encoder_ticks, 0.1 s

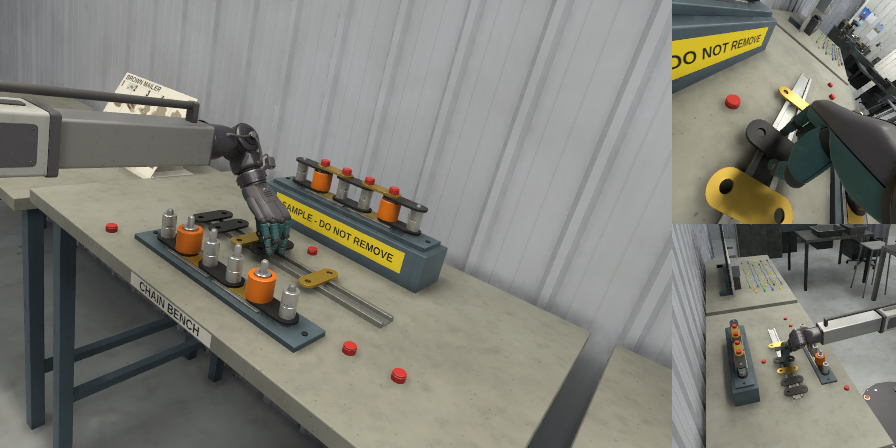R joints -7 87 265 -37 -85 96, 831 -16 880, 8 1 -100, 10 -100 0, 14, tips 16 24 122, 20 77 124, 5 29 74, -13 73 120, -28 85 105. Torso joints 617. Base. Camera 178 -720 1311, 73 60 -35, 68 -71 21
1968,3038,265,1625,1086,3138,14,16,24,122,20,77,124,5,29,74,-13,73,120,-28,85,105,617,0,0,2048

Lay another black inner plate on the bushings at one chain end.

1970,3062,234,1636,1143,3021,2,14,33,120,20,56,121,5,28,74,-13,68,119,-28,86,106,617,0,0,2048
